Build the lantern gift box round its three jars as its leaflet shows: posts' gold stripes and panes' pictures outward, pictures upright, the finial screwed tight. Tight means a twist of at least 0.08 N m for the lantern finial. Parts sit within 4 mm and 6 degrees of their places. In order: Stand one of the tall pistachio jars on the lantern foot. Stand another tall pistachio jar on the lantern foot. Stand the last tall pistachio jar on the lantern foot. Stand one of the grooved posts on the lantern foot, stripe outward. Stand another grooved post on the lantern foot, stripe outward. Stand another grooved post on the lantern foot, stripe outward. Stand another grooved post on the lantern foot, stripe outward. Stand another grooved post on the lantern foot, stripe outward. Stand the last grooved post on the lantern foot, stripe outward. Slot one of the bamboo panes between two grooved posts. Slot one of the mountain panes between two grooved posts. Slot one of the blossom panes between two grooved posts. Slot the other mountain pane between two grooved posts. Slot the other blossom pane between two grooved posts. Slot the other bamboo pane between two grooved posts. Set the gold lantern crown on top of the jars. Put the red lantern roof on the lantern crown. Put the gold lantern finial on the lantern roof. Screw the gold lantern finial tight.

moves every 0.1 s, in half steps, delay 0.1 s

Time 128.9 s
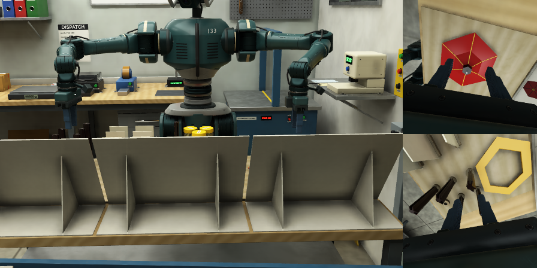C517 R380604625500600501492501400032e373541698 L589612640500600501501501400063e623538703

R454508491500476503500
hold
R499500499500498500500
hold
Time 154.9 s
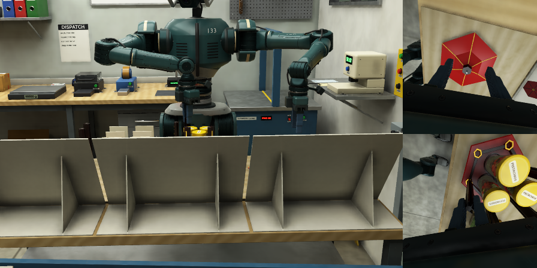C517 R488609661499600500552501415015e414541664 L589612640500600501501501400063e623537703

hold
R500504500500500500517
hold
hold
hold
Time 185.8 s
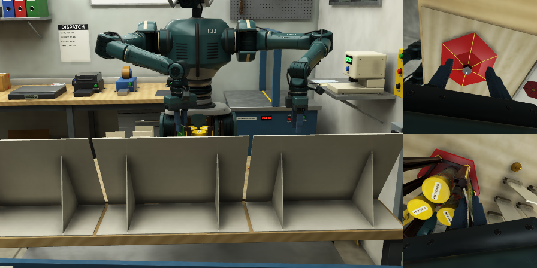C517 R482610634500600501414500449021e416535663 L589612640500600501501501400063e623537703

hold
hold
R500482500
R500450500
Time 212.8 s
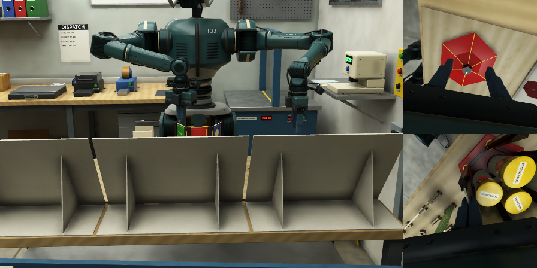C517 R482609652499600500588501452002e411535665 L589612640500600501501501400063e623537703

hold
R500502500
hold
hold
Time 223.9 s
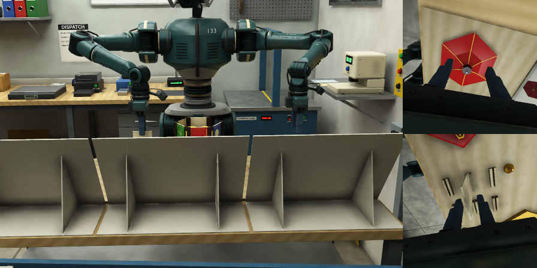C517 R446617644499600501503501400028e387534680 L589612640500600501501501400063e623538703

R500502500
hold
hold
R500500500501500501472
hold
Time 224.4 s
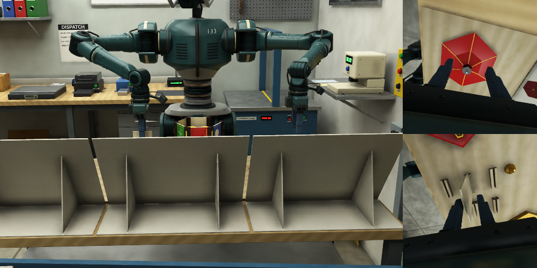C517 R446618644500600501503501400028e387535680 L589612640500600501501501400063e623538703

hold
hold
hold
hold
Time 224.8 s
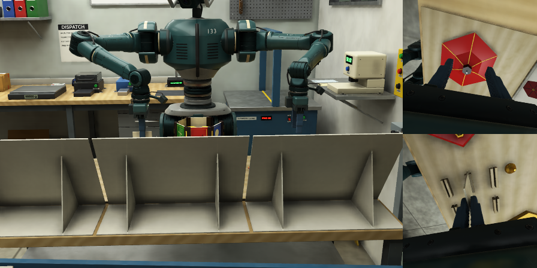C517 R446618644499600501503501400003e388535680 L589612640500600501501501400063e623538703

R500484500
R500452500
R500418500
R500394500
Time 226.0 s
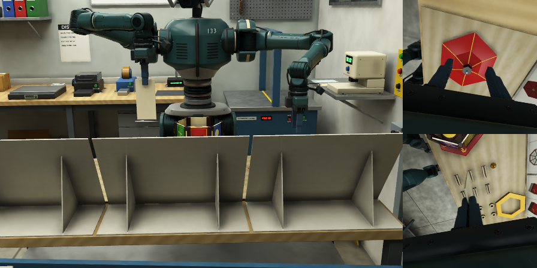C517 R453568644500600500492500400002e389513684 L589612640500600501501501400063e623537703

R617484516501552499500e586460458
R621502517501554499500e594466461
R621512517499554499500e599474464
R624518517499554499500e605482467
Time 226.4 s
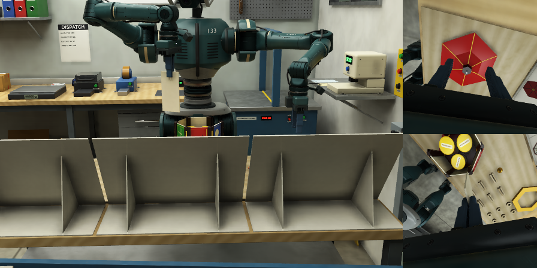C517 R476563647499600501458500409002e407505675 L589612640500600501501501400063e623537703

R621520517500554500500e609486474
R617522516500552500500e610492481
R604518514499546499500e597496491
R582514513499536499500e575500497
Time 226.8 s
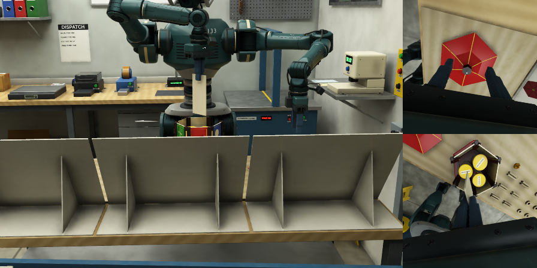C517 R505568651498600501423499436002e437502668 L589612640500600501501501400063e623537703

R549510507500524497500e545502499
R521504502
hold
hold
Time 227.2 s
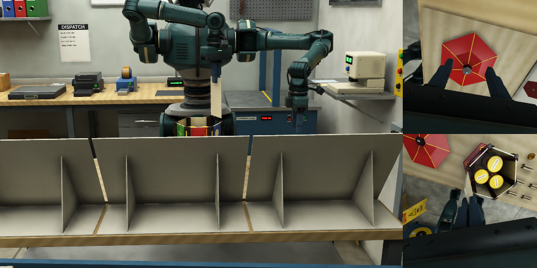C517 R515569652500600501414500448002e443502668 L589612640500600501501501400063e623538703

hold
R499506499500500503500
R497512497
R497516497
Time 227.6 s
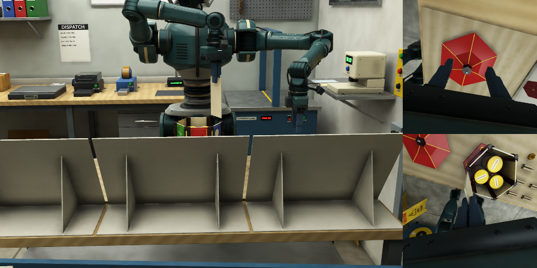C517 R514570652499600500414499448002e443502668 L589612640500600501501501400063e623538703

R497518500
R499512501
hold
hold
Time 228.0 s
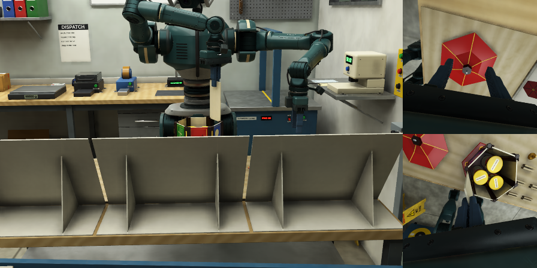C517 R514573652499600500414499448002e443503668 L589612640500600501501501400063e623538703

R500530500
R500562500
R500580500
R500584500
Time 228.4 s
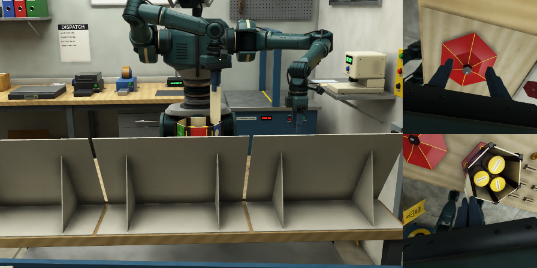C517 R514580652499600501414499448002e443506666 L589612640500600501501501400063e623538703

R500590500
R500586500
R500576500
R499566501
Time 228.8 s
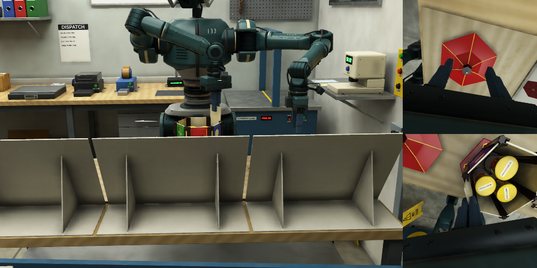C517 R514600652499600501415499448002e447518662 L589612640500600501501501400063e623538703

R500548500
R500530500
R500514500
hold
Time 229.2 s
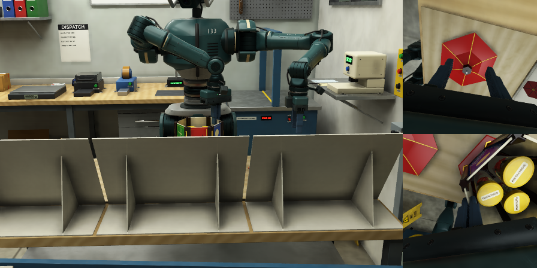C517 R514609652499600500414499448002e448521662 L589612640500600501501501400063e623537703

hold
hold
R500504500500500500540
R500504500500500500540
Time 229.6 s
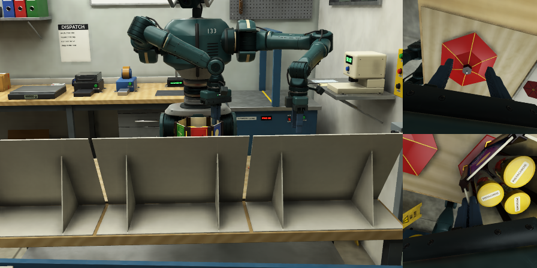C517 R514609652499600500414499448006e448522661 L589612640500600501501501400063e623538703

R500502500500500500540
R500500500500500500533
hold
hold
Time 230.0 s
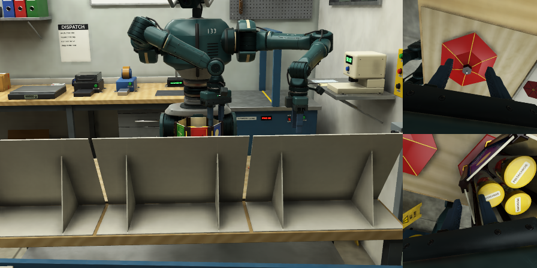C517 R514610652499600501414499448038e448522661 L589612640500600501501501400063e623538703

hold
hold
R497482500
R496454498
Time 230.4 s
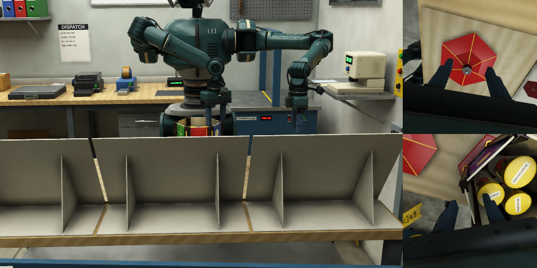C517 R514610652498600501414499448048e448522661 L589612640500600501501501400063e623538703

R487432495500498500500
R471428491500494500500
R448440485500488500500e444462510
R423458475500482500500e426472510
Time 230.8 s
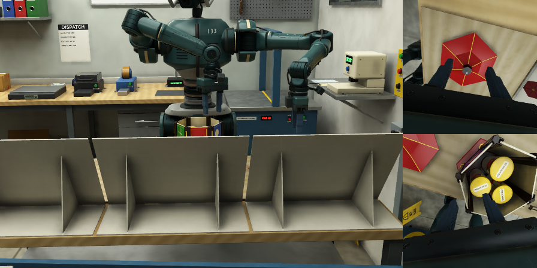C517 R507595650499600500417499444048e439513663 L589612640500600501501501400063e623537703

R404480471500478500500e410488511
R390500468500476500500e403502515
R384516465500474500500
R386526463501474501500
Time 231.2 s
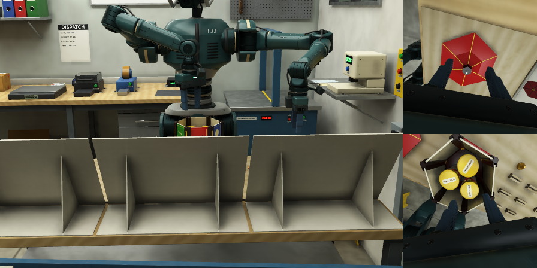C517 R485593644499600500428500430048e418513667 L589612640500600501501501400063e623538703

R387532465501476501500
R388534466500476500500
R387536467499474501500
R386534466499474501500e435524532
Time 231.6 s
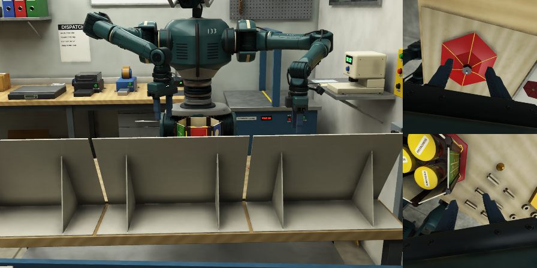C517 R460601637499600500443500418048e401519673 L589612640500600501501501400063e623538703

R387534465500474500500e442520534
R387534465500474500500
R388534466500474500500
R386534466500476500500
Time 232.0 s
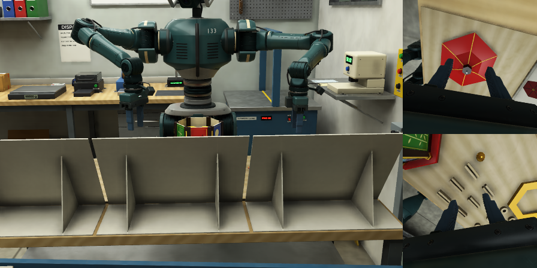C517 R436608629500600500460500409048e389525680 L589612640500600501501501400063e623537703

R387534467500476503500
R388534466500474503500
R391534466500474500500e485524511
R393538468500476500500e491526505
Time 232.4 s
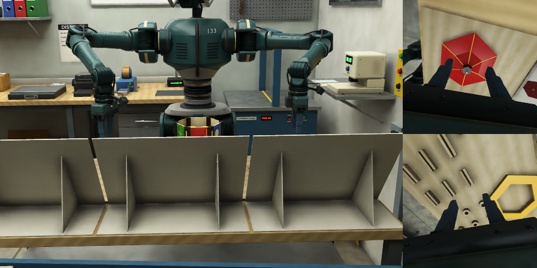C517 R414615623499600501475501403048e384530684 L589612640500600501501501400063e623537703

R397544469499476501500e497530500
R402550470499478501500e503538494
R411560473500480500500e515544484
R423570478500482500500
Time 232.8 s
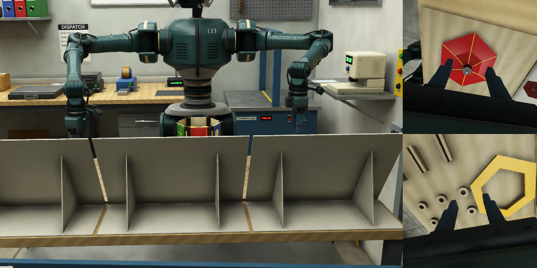C517 R390627617500600502493502400048e384539683 L589612640500600501501501400063e623537703

R446570482499486501500
R469566490499492501500
R487548495
R497522497
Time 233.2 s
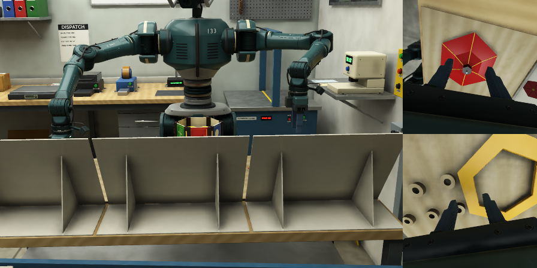C517 R382639614500600502500502400048e389548680 L589612640500600501501501400063e623538703

hold
hold
hold
R503518500500498500500
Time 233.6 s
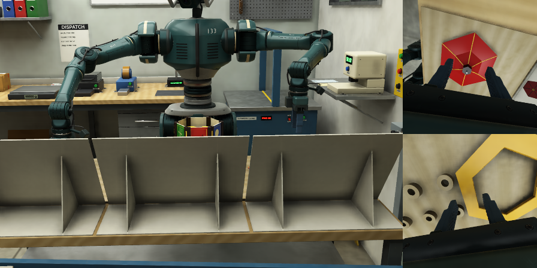C517 R382640614499600501500501400048e390550679 L589612640500600501501501400063e623538703

R506534500500496500500
R504540499
R501534499
R500522500
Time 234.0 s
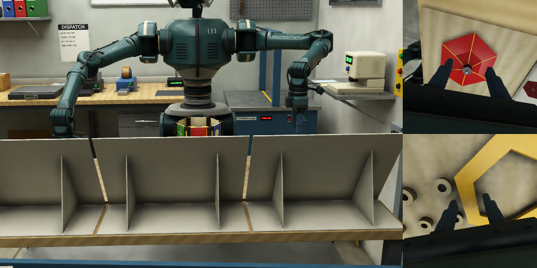C517 R382648614499600501502501400048e393555678 L589612640500600501501501400063e623538703

hold
R500500500
hold
R499500501500500500460
R500500500500500500460
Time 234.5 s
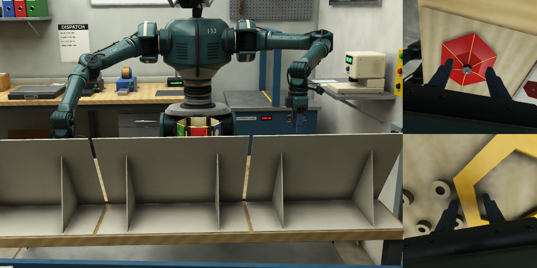C517 R382649614499600501502501400048e394556677 L589612640500600501501501400063e623538703

R500500500500500500460
R500500500500500500462
hold
hold
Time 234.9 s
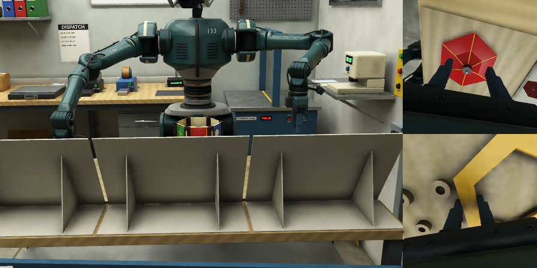C517 R382649614499600501502501400028e394556677 L589612640500600501501501400063e623538703

R500494500
R500466500
R501434499
R507402502500498500500
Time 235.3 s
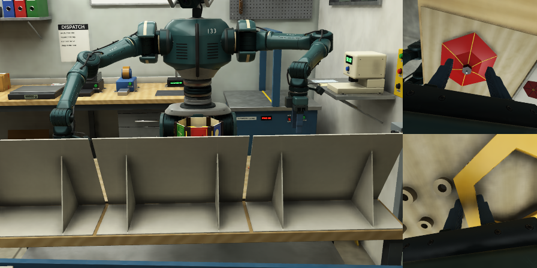C517 R382642614499600501502501400027e390551679 L589612640500600501501501400063e623538703

R517386506500494500500
R533390513500490500500
R553406520500484500500e475436526
R575428529500476500500
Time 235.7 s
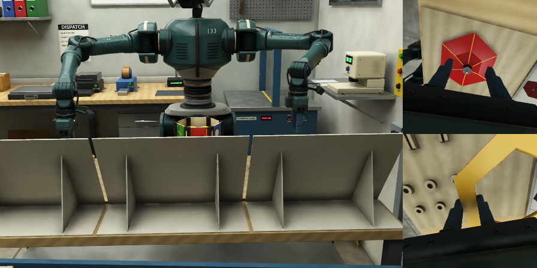C517 R388622616499600500507501400027e384539684 L589612640500600501501501400063e623538703

R593448537501472499500
R604458541501470499500
R611460542500466500500
R613462544500466500500
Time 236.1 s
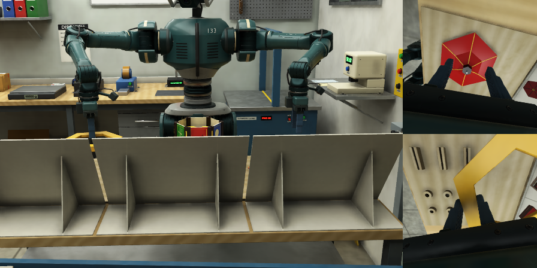C517 R411609625499600500531501405027e380529688 L589612640500600501501501400063e623537703

R614462545501466499500e516470488
R613464544501466499500
R613462544501466499500
R611462542501468499500
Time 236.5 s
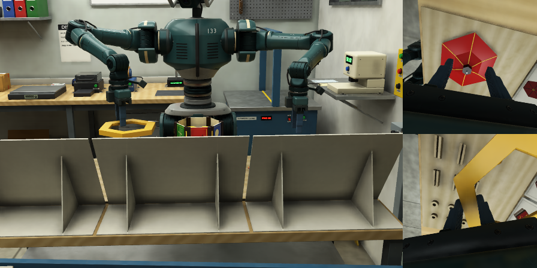C517 R432602633499600500552501414027e383524686 L589612640500600501501501400063e623537703

R613464544500466500500
R613466544500466500500e553472463
R610470544501466499500e560472462
R610478544501468499500e564480461
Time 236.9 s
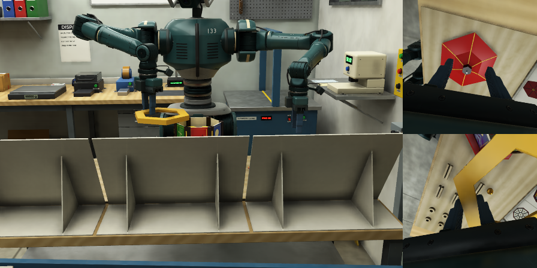C517 R459594643498600500574502432027e396518676 L589612640500600501501501400063e623537703

R607490544500468497500e570488461
R590510537500472497500
R572526529500478500500
R546540518500486500500
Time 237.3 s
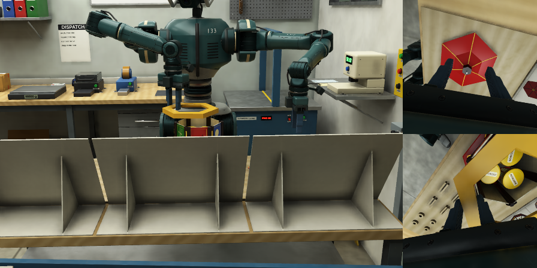C517 R479595651498600500586502449027e411517668 L589612640500600501501501400063e623537703

R524546508
R508532503500498497500
hold
hold
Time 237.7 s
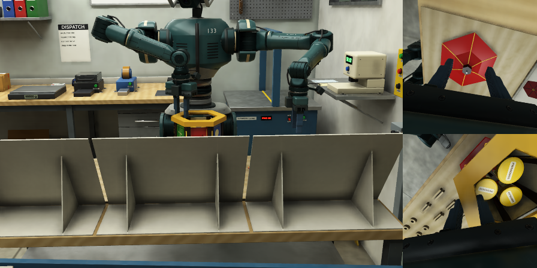C517 R482602652499600501588501452027e414520666 L589612640500600501501501400063e623537703

hold
R500502500499498501500
R500506500
R500512500500498500500
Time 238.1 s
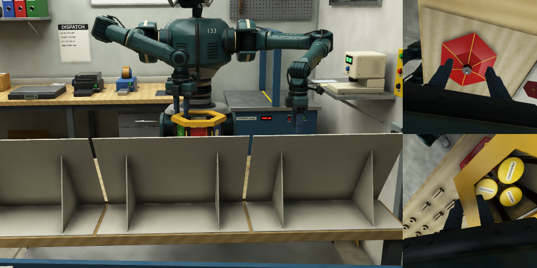C517 R482602652499600500588501453027e414521666 L589612640500600501501501400063e623537703

R500516500
R500518500
R500516500
R500508500
